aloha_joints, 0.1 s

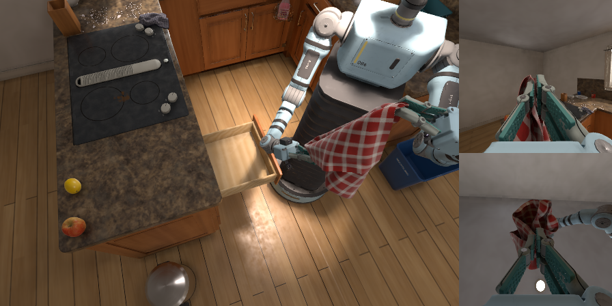R joints 23 3 61 138 -77 -125, 490 -79 1217, 31 67 67, -80 57 -19, 1. L joints 70 4 83 92 -73 151, 497 17 1556, 16 -95 26, -99 -17 -1, 3. Torso joints 503. Camera 923 -159 1970, -39 -20 -90, -45 89 0
[1.225, 0.069, 1.441, 1.610, -1.270, 2.639, 0.03, 0.410, 0.050, 1.067, 2.415, -1.335, -2.186, 0.01, 0.503]

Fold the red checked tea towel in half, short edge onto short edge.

[1.218, 0.070, 1.447, 1.612, -1.269, 2.637, 0.00, 0.395, 0.085, 1.117, 2.394, -1.311, -2.132, 0.00, 0.503]
